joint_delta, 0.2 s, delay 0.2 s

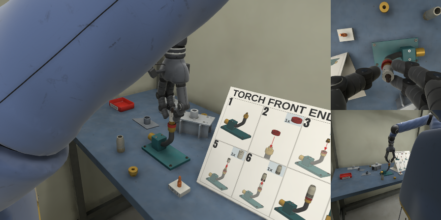R joints 131 12 -109 116 -64 31 105, 583 89 172, 0 -1 -100, 0 100 -1, 16, tips 0 -21 176, 15 18 178, -15 18 178. Torso joints 555. Camera 212 -502 495, 46 79 -41, 87 -49 2

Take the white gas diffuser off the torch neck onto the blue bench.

R500500500500500500500489t500506500i500492500m500498499
